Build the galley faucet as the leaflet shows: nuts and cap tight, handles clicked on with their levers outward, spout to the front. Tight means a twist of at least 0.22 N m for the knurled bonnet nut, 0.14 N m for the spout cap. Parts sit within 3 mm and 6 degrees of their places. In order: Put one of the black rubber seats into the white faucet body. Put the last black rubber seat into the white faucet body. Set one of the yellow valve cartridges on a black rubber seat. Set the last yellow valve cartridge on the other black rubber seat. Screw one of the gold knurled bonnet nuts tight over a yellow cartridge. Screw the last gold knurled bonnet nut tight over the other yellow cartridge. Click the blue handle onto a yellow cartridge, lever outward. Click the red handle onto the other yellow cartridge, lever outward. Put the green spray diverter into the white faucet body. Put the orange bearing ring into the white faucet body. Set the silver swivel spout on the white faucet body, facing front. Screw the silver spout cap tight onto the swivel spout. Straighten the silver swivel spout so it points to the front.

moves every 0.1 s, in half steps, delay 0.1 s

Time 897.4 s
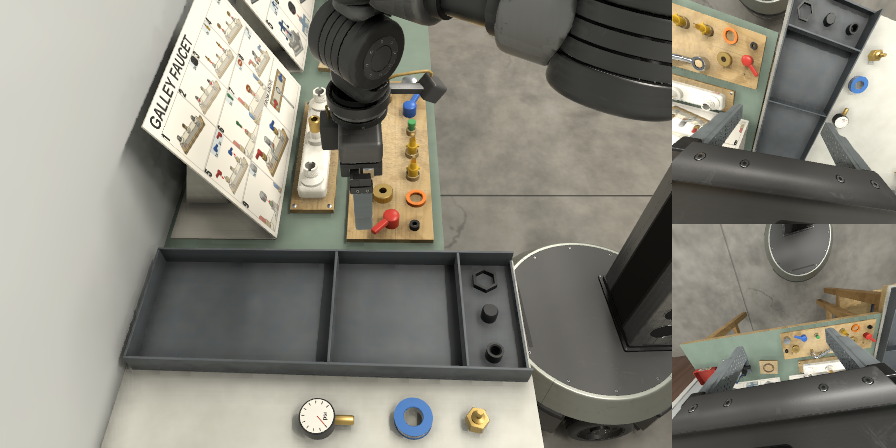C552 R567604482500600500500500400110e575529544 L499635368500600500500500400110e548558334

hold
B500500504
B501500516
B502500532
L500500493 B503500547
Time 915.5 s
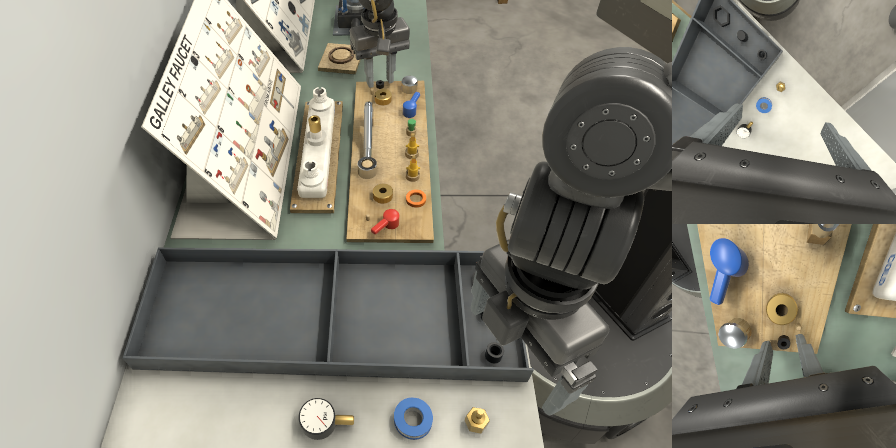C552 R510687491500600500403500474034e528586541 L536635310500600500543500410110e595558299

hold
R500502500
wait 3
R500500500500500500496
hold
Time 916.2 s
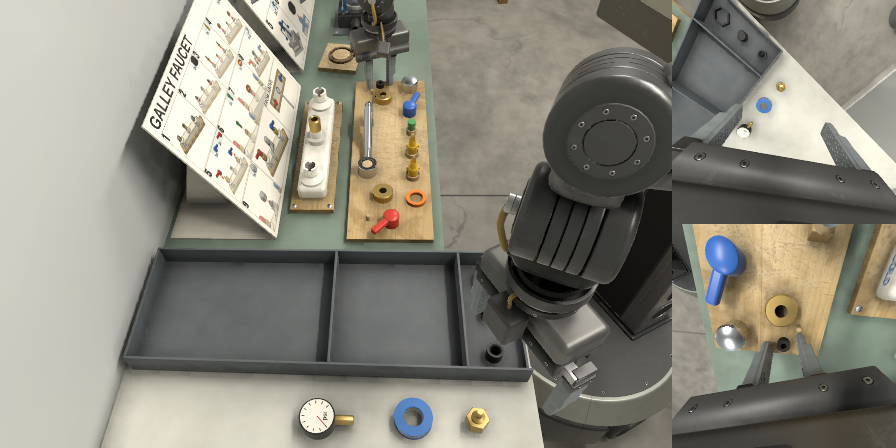C552 R510688491500600499403500474034e528587540 L536635310500600500543500410110e595558299

hold
R501498498500500500496
hold
R500500500500500500496
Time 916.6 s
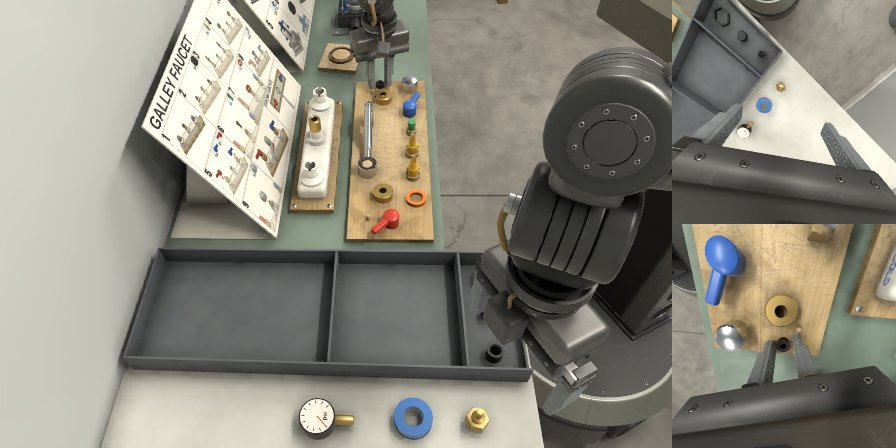C552 R510688491500600499403500474026e528587540 L536635310500600500543500410110e595558299

hold
R502500501500500500496
hold
R500498500500500500496
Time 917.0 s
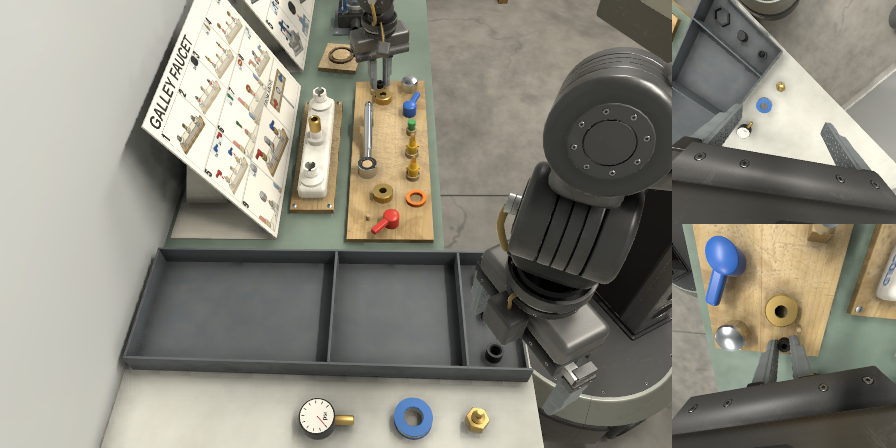C552 R510688491500600499403500474018e528587540 L536635310500600500543500410110e595558299

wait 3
R500500500500500500496
hold
hold
R501484498500496500500
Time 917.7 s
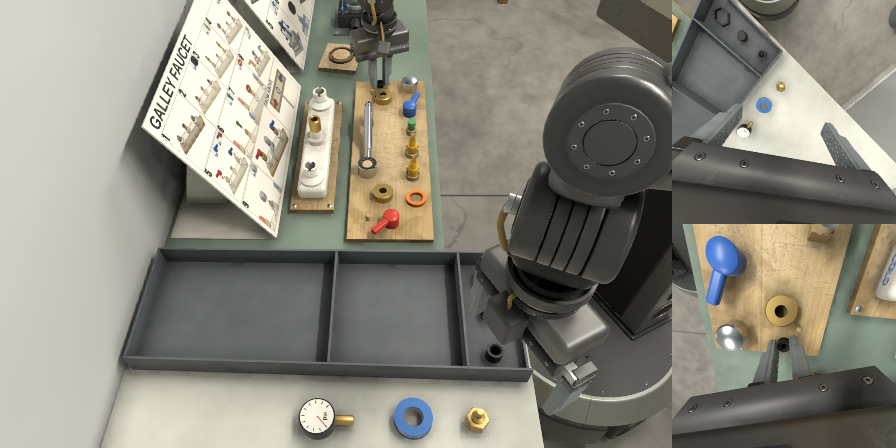C552 R510688491500600499403500474017e528587540 L536635310500600500543500410110e595558299

R500466497500492500500
R492446494500488500500
R484434488500488500500
R474432481501488498500
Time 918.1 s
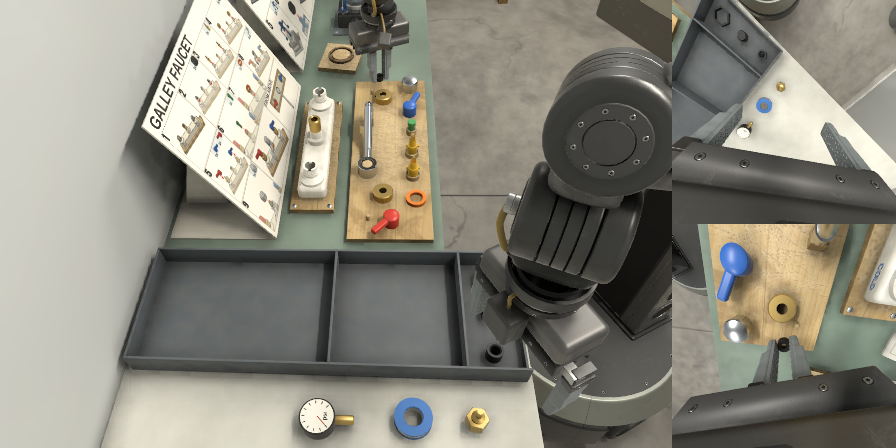C552 R510681490500600499405500469017e528585541 L536635310500600500543500410110e595558299

R463434473503488500500
R455442467503488500500
R450452461500488500500
R445462457500488500500e472468450
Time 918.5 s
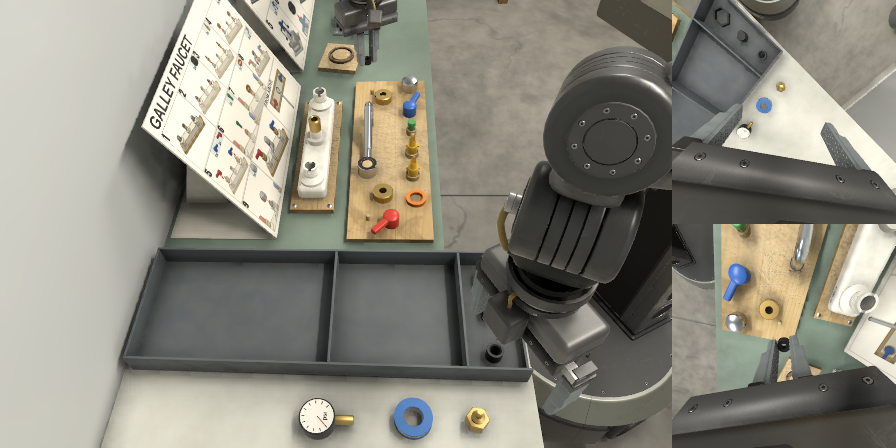C552 R502668485500600500408500461017e525578537 L536635310500600500543500410110e595558299

R439470455500488500500e469462440
R435480453500488500500e468466432
R435494453500488500500
R444512459499488502500
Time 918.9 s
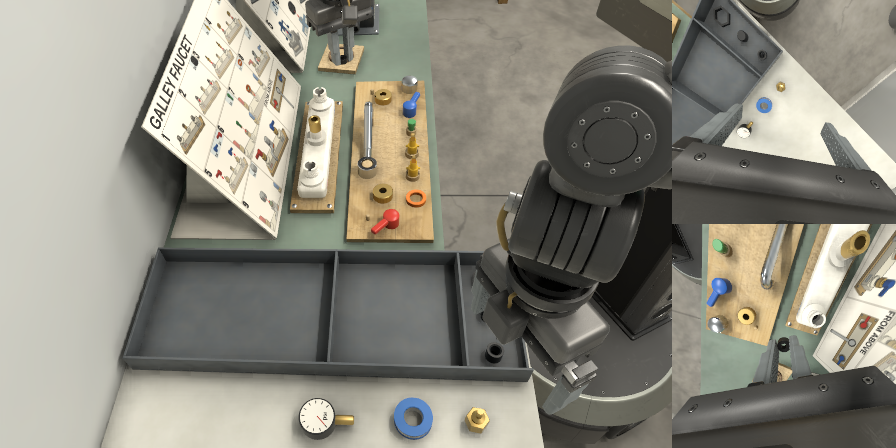C552 R490661476501600500412501453017e519571525 L536635310500600500543500410110e595558299

R454524469499488502500
R471530482500488503500
R487528491500488503500
R497516498
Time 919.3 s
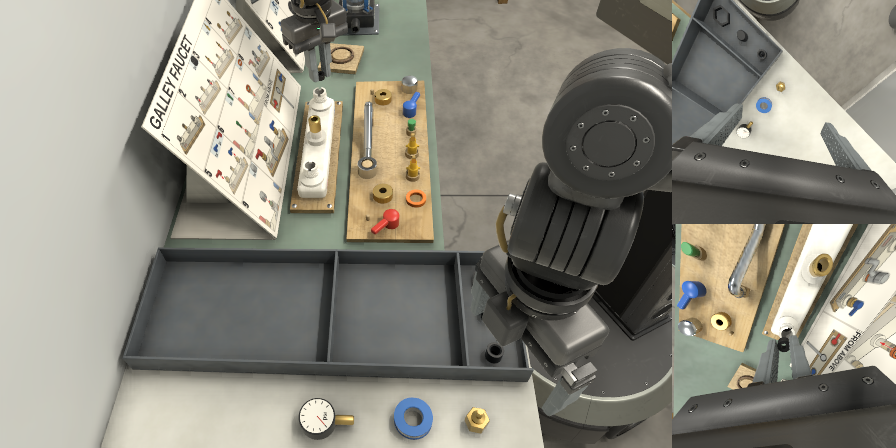C552 R480665469500600500416500445017e514573514 L536635310500600500543500410110e595558299

R500506500500498500500
hold
hold
hold
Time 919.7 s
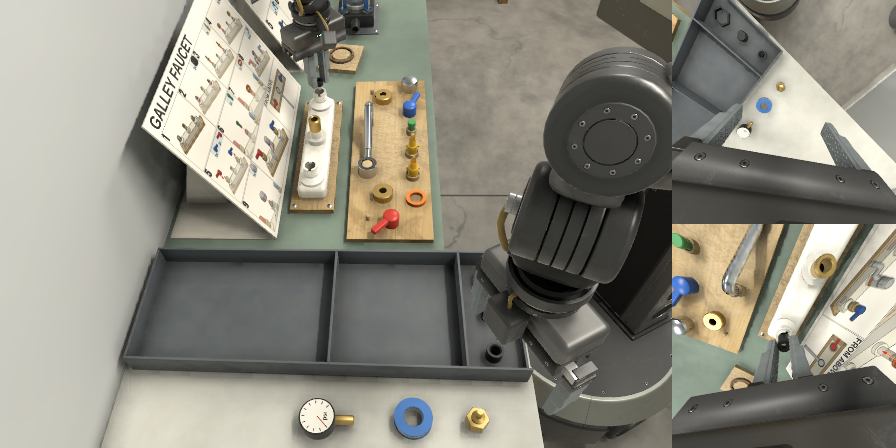C552 R480667469500600500418500443017e514574513 L536635310500600500543500410110e595558299

hold
R502502501
R502506501
R500510500
R498510499
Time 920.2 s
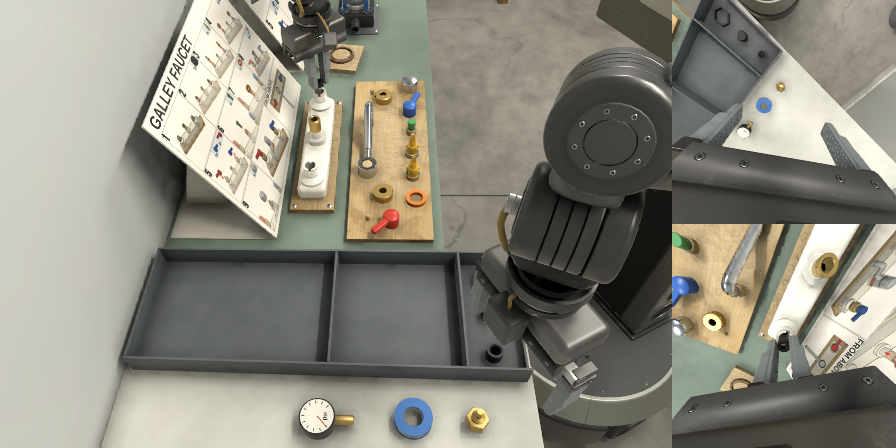C552 R480668469500600500418500443017e514574513 L536635310500600500543500410110e595558299

R500510500
R500512500
R502512501
R501510498
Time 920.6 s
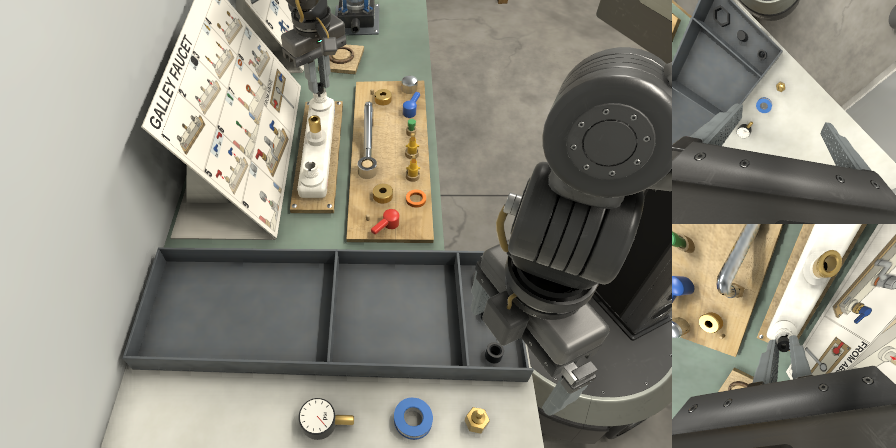C552 R480671469500600500418500443017e513576513 L536635310500600500543500410110e595558299

R500506500
R500504500
hold
hold
hold
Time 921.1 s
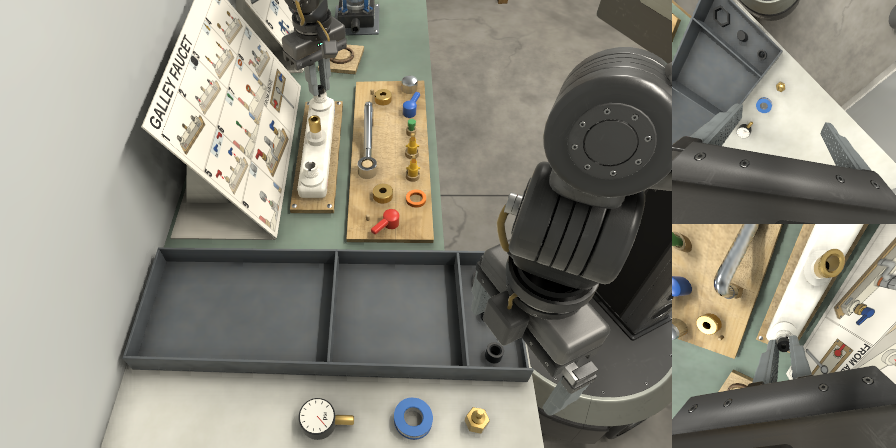C552 R480672469500600500418500443017e513577513 L536635310500600500543500410110e595558299

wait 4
R500500500
R500498500
R500496503
hold
R499500502
hold
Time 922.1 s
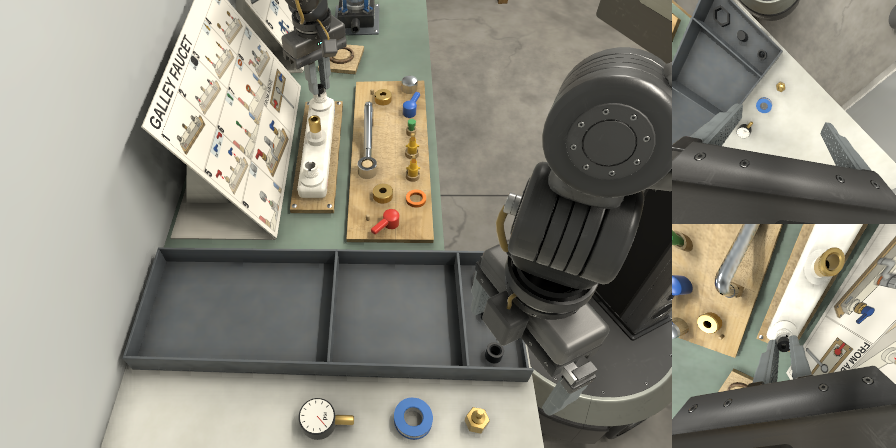C552 R480671469500600500418500443017e513576513 L536635310500600500543500410110e595558299

R500504500
R500504500
R500504500
hold
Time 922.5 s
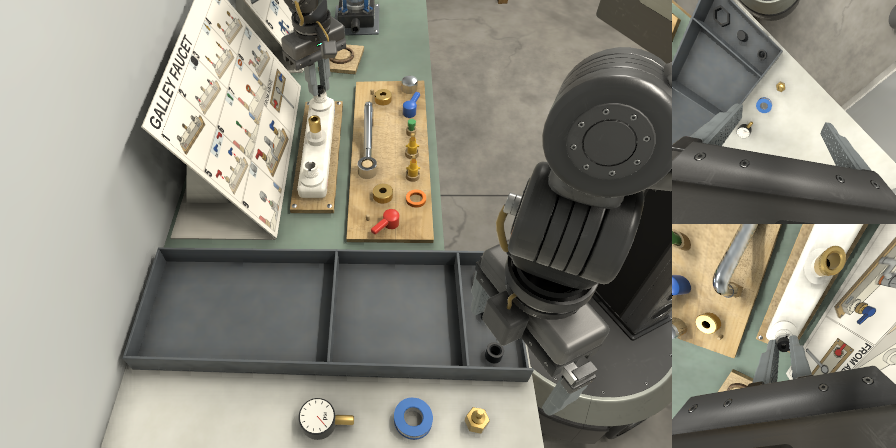C552 R479672469500600500418500443017e513577513 L536635310500600500543500410110e595558299

hold
R500500500500500500518
hold
hold
hold
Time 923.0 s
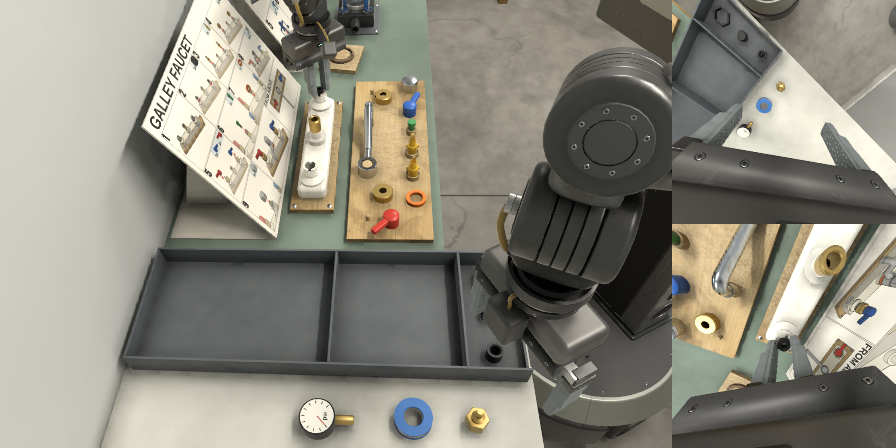C552 R479673469500600500418500443027e513577513 L536635310500600500543500410110e595558299

R502498501
R502490501
R500478500
R500464500
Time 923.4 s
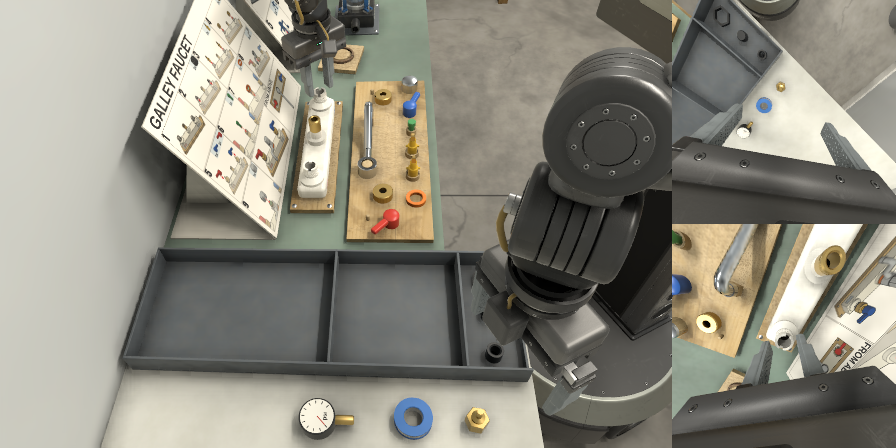C552 R479671469500600500418500443035e513576513 L536635310500600500543500410110e595558299

R503452500e506468505
R501450498
R500454500
R500470500
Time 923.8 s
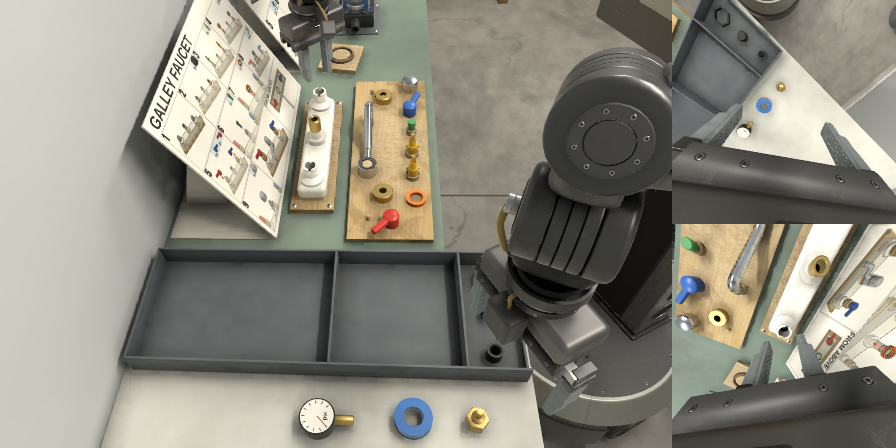C552 R480662469500600500418500443035e514571514 L536635310500600500543500410110e595558299

R500486500
hold
hold
R514496491500510500496
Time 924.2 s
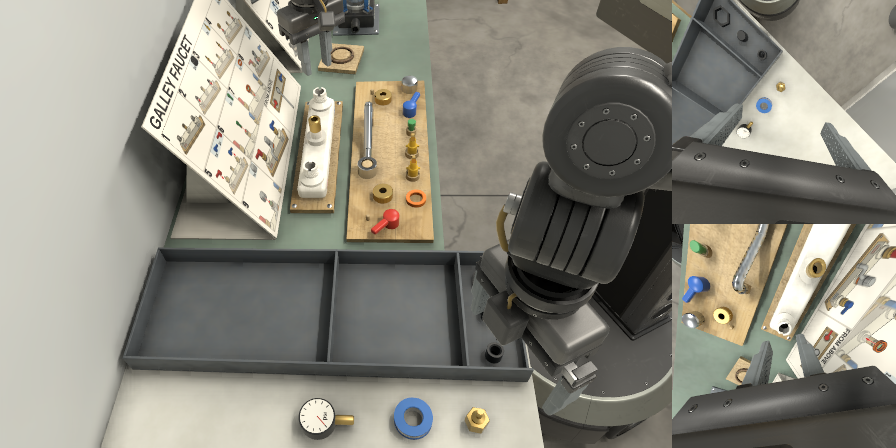C552 R479659469500600500418500443035e515569514 L536635310500600500543500410110e595558299

R530494480500518500500
R548494468500522500496
R561494460500524500500
R569494454500524500496
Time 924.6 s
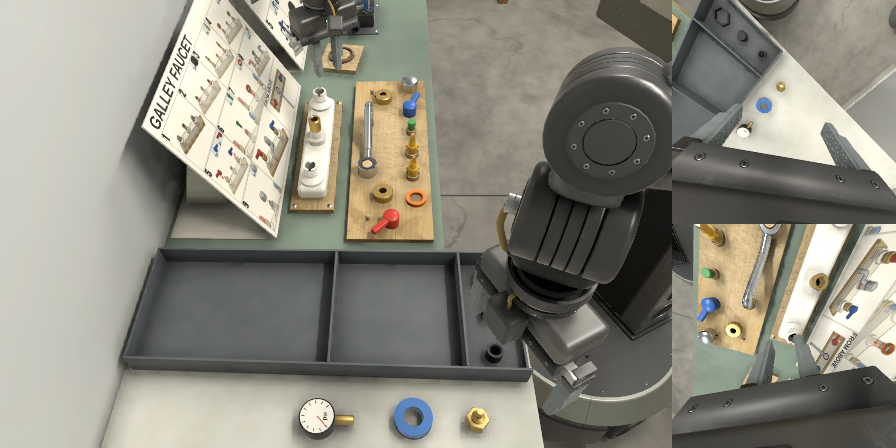C552 R487658464500600500411500453028e515569514 L536635310500600500543500410110e595558299

R572498449500524500500e494490478
R575502446498522499500e493478465
R575504446498522499500
R575508446500524497500
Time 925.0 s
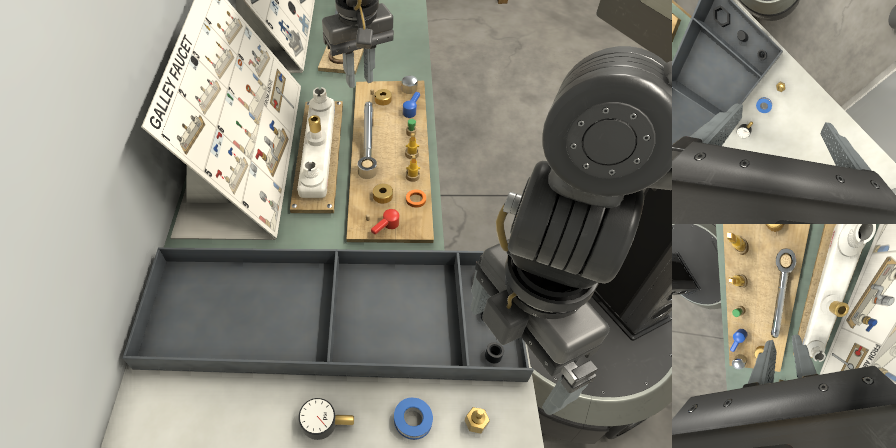C552 R502658454499600500405499469024e514567510 L536635310500600500543500410110e595558299

R573516447501524498500e486502448
R569526449500524500500
R563536454500524500500
R552544463498524499500
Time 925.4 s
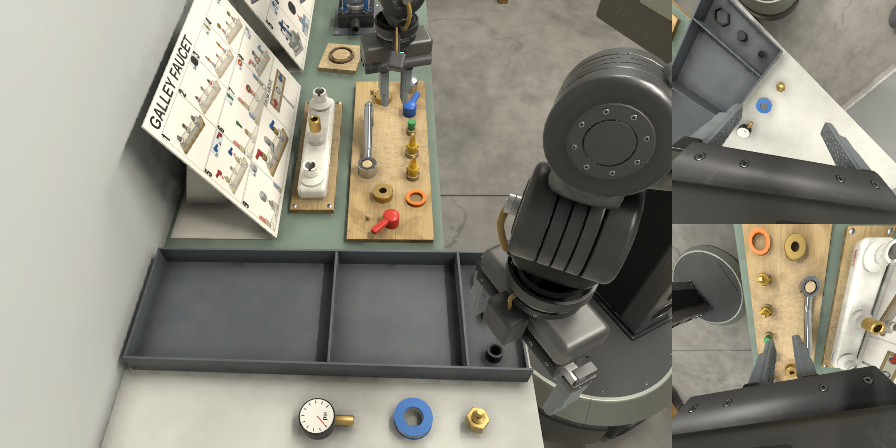C552 R516662443500600500401500486024e511567499 L536635310500600500543500410110e595558299

R536548474498522499500
R521542485498522499500
R509534494500522500500
R504518498500514500500
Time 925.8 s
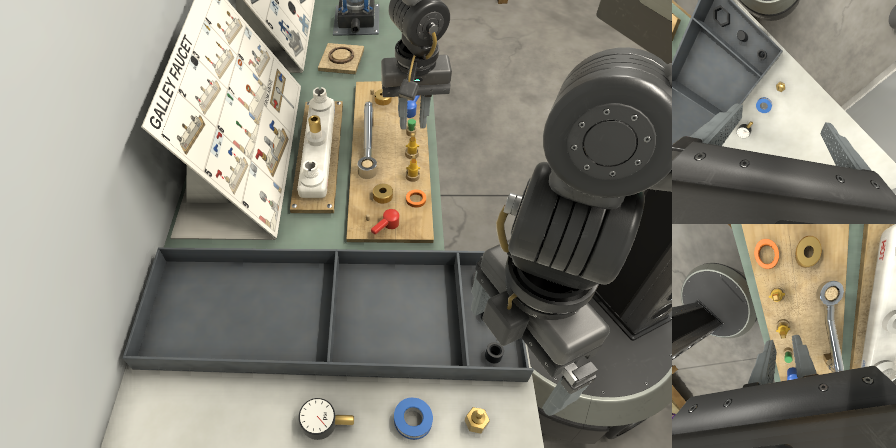C552 R523671438500600500400500502024e509574490 L536635310500600500543500410110e595558299

R503506500
hold
hold
R499512502
R499524502
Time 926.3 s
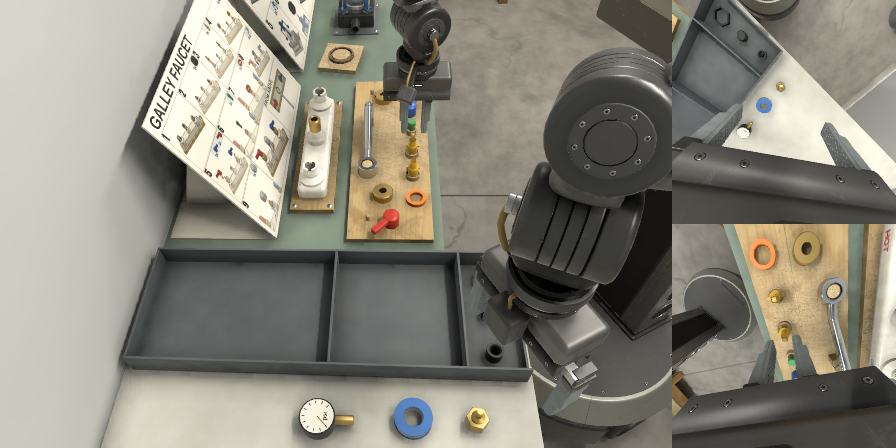C552 R523673438500600500400500506024e508576490 L536635310500600500543500410110e595558299

R500530500
R498526499
R500516500
hold
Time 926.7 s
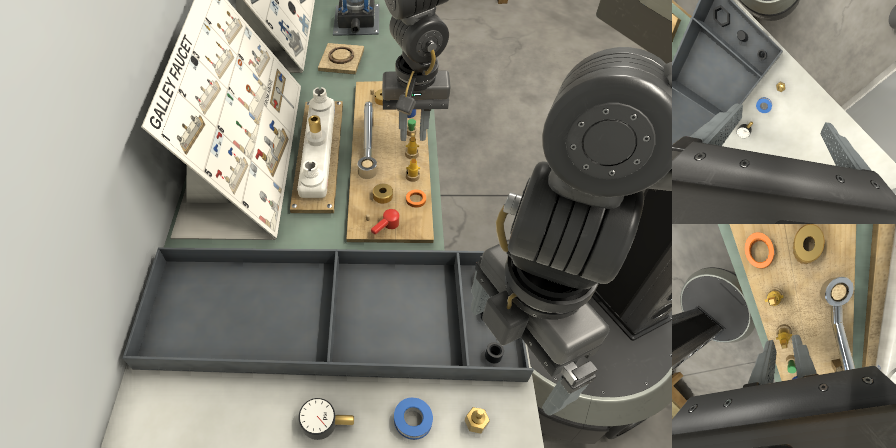C552 R523678438500600500400500506024e508580489 L536635310500600500543500410110e595558299

hold
R500500500
hold
R500500500500500500493
hold
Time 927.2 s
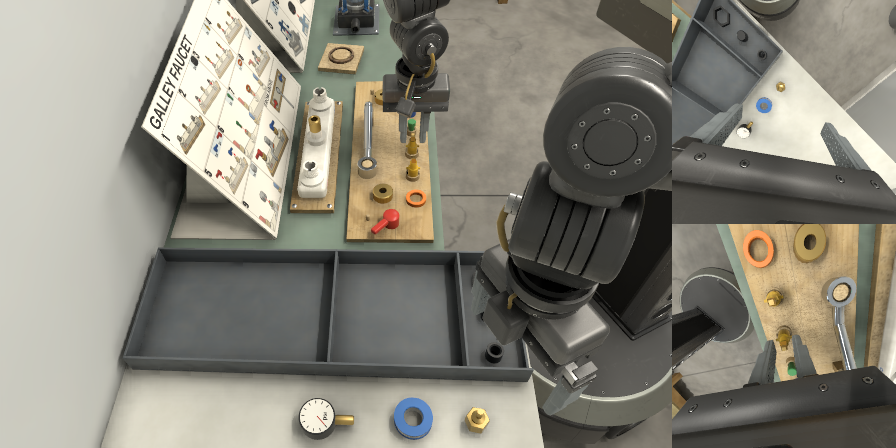C552 R523679438500600500400500506024e508581489 L536635310500600500543500410110e595558299

R500500500500500500493
hold
R500500500500502500496
hold
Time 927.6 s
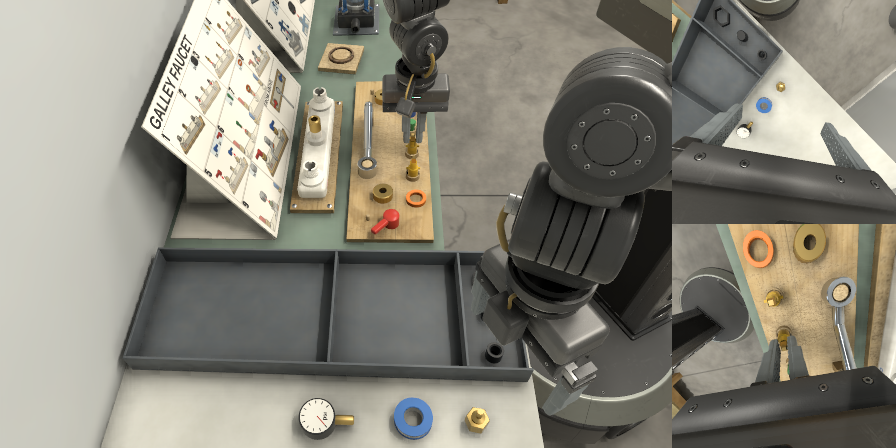C552 R523679438500600500400500506012e508581489 L536635310500600500543500410110e595558299

R500502500500500500497
R500500500
hold
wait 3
R500488500e501484498
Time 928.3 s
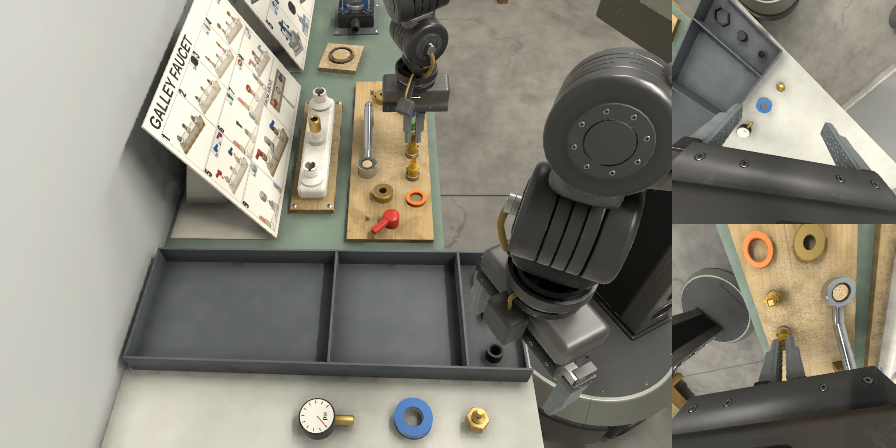C552 R523679438500600500400500507007e508581489 L536635310500600500543500410110e595558299

R500474500
R500458500
R500448500500502500500
R499442502500510500500
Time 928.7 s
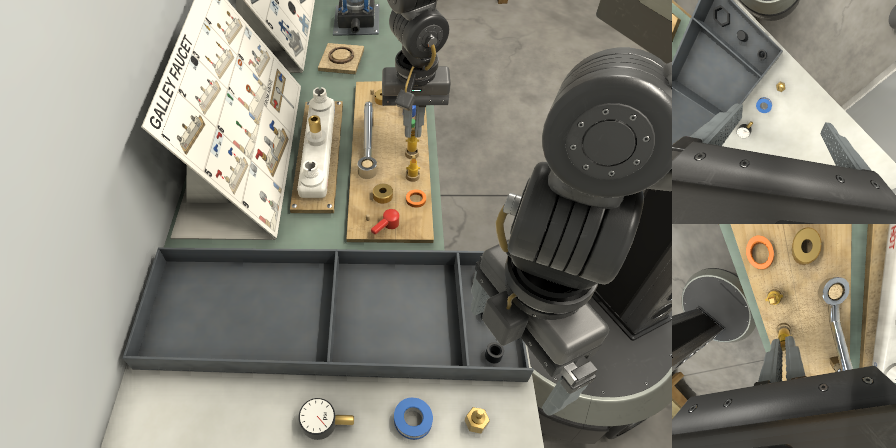C552 R523674438500600500400500507007e508576489 L536635310500600500543500410110e595558299

R496440505500520500500
R491440509500530500500
R486442512500536500500
R477446518500538500500
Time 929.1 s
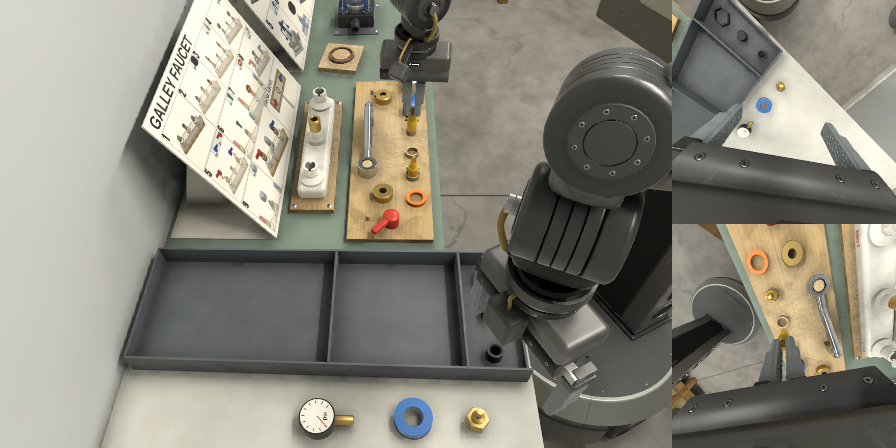C552 R522662439500600499402500520007e510568493 L536635310500600500543500410110e595558299

R469452522501538498500e515462531
R463462527501540498500e518456530
R456470530500540500500
R452478535500540500500
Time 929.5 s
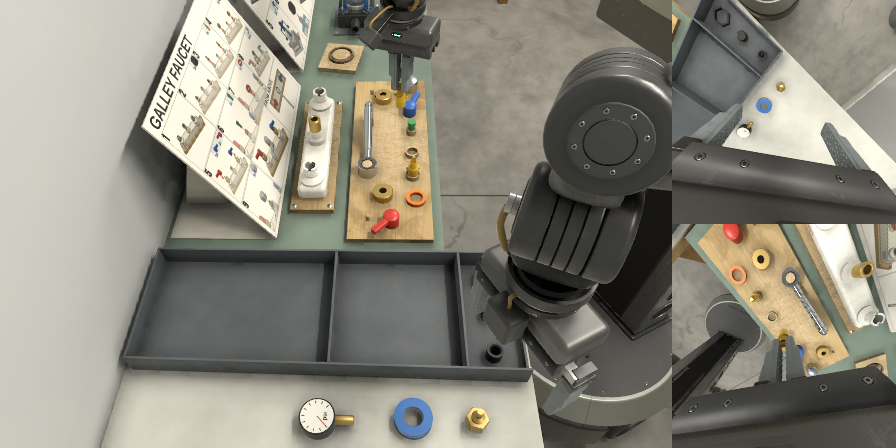C552 R516652443500600500411500546007e513560500 L536635310500600500543500410110e595558299

R451486536502538501500e511494533
R448492537502538501500
R450496535500538500500
R450498535500540500500
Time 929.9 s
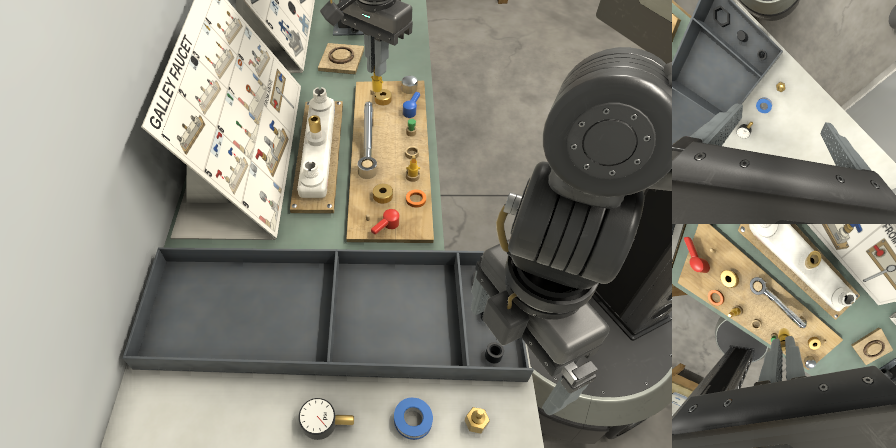C552 R506648450500600500428500569007e515558507 L536635310500600500543500410110e595558299

R451502536500540500500
R451506536502540501500
R450510535502538501500
R450512535500538500500e501510513
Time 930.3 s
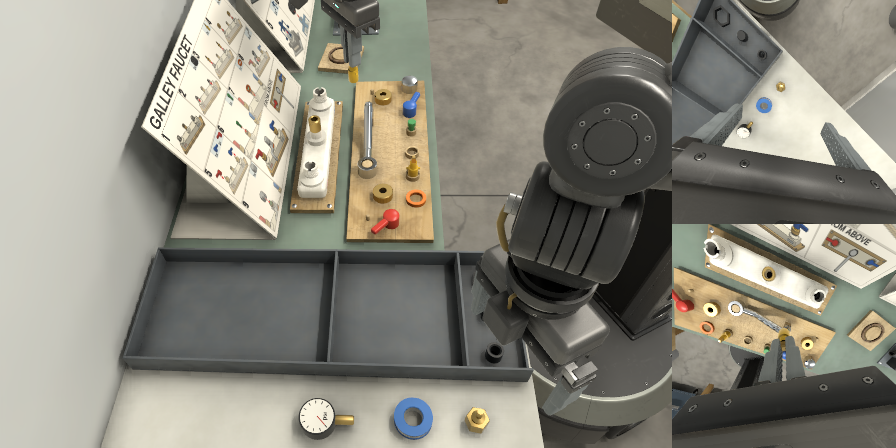C552 R495649458500600500451500587007e516561512 L536635310500600500543500410110e595558299

R451516536500540500500
R454522533500540503500
R458530531500538503500
R465534524500538500500
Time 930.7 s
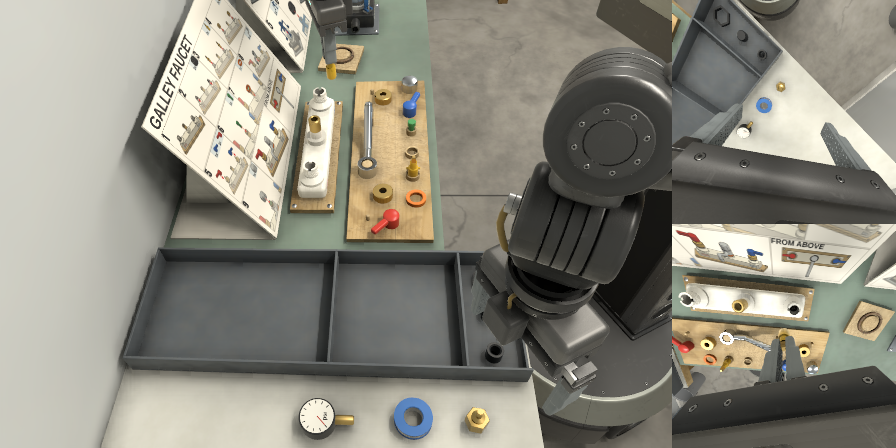C552 R485652465500600500477500597007e516564514 L536635310500600500543500410110e595558299

R475534517500538500500
R487530508502528501500
R495524504502518501500
R500512500
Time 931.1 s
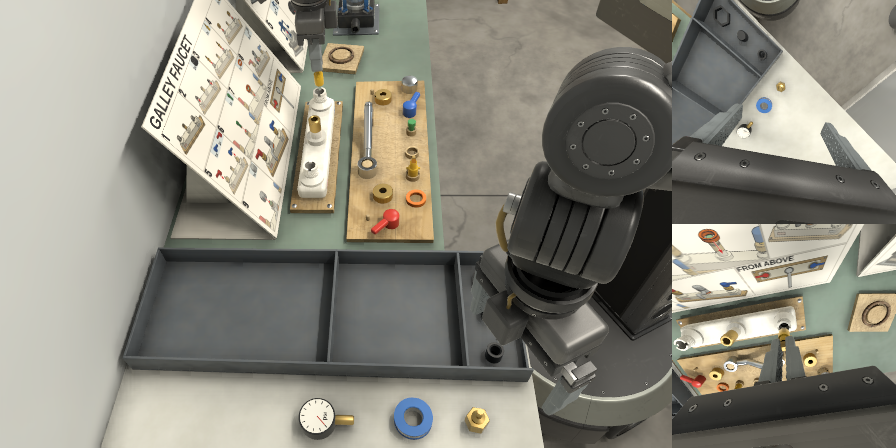C552 R480659469500600500503500600007e515569514 L536635310500600500543500410110e595558299

R502504501499502502500
hold
R500498500
hold
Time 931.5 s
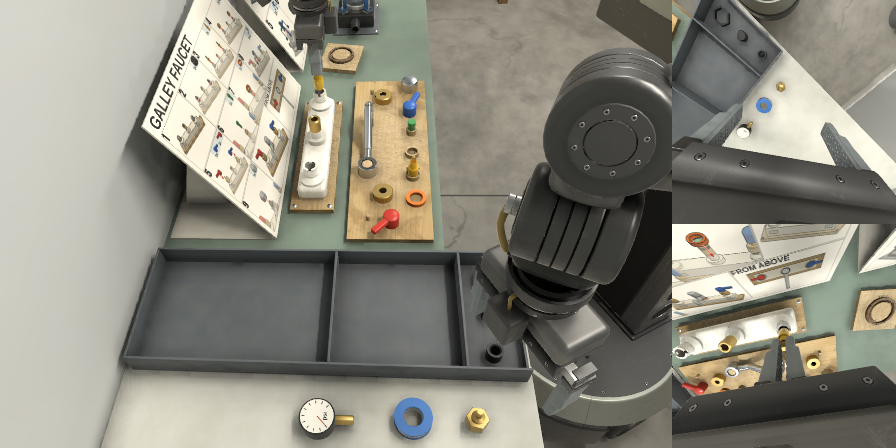C552 R479661469500600500506500600007e515570514 L536635310500600500543500410110e595558299

hold
hold
R501502498
R500504500
R500508500
